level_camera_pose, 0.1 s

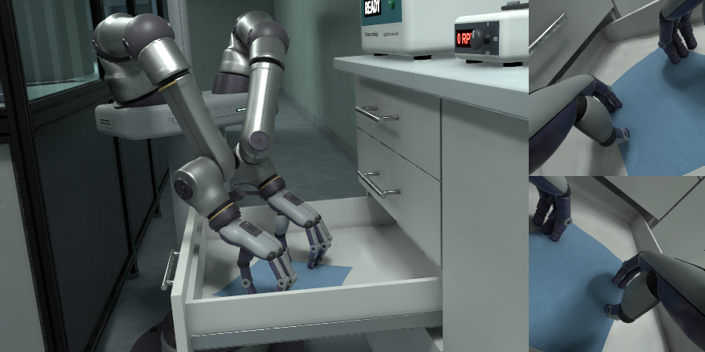R -30 471 1044, 0 100 0, 92 0 -40, 43, tips 16 22 137, 25 81 138, 6 81 138, -15 82 134. L 43 471 1198, 0 100 0, -87 0 50, 43, tips 17 -22 137, 25 -81 138, 5 -81 138, -15 -82 134. Camera 960, -2 23 97, 100 7 0
R492618511500600500592500460043t500500500i500500500m500500500r500500500 L511618549500600500413500550043t500500500i500500500m500500500r500500500

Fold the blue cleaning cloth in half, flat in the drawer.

R492619511500600500592500460043t500501500 L511618550500600500413500550043t500499500i500501500
